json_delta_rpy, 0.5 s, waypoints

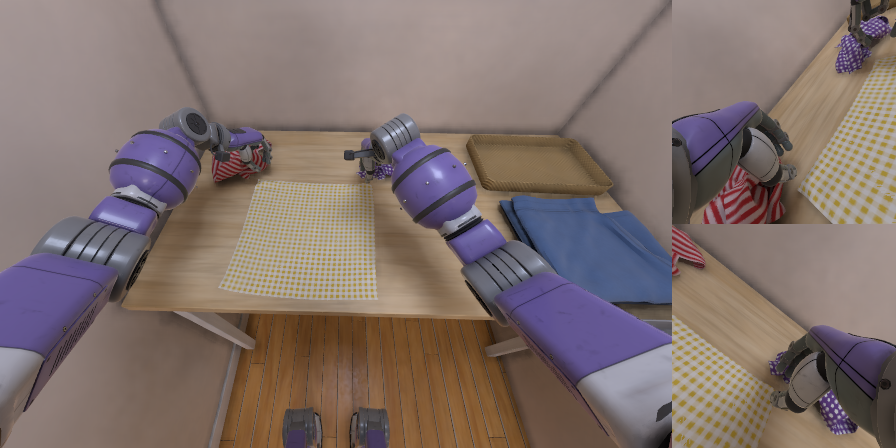R 648 -85 868, 7 0 -100, 100 6 7, 28, tips 15 25 124, 24 69 125, 6 69 125, -10 40 66. L 690 212 865, 14 -10 -98, -81 56 -17, 20, tips 15 -29 124, 23 -64 126, 6 -64 126, -10 -40 66. Base. Head 0 54. Camera 154 0 1318, 58 0 -81, 0 -100 0

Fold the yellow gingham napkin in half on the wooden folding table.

{"right": {"position": {"x": -11.1, "y": 0.2, "z": 4.3}, "rotation": {"roll": 0.0, "pitch": -1.8, "yaw": -0.6}, "grip": 0.61, "thumb": {"thumb_x": -0.1, "thumb_y": -17.4, "thumb_z": 0.0}, "index": {"index_x": 0.0, "index_y": 16.8, "index_z": 0.0}, "middle": {"middle_x": 0.0, "middle_y": 16.7, "middle_z": 0.0}, "ring": {"ring_x": 0.0, "ring_y": -0.4, "ring_z": -0.8}}, "left": {"position": {"x": -18.1, "y": 2.0, "z": 4.9}, "rotation": {"roll": -0.5, "pitch": -0.4, "yaw": 7.5}, "grip": 0.51, "thumb": {"thumb_x": 0.0, "thumb_y": 16.0, "thumb_z": 0.0}, "index": {"index_x": 0.0, "index_y": -16.6, "index_z": 0.0}, "middle": {"middle_x": 0.0, "middle_y": -16.3, "middle_z": 0.0}, "ring": {"ring_x": 0.0, "ring_y": 0.0, "ring_z": -0.7}}}
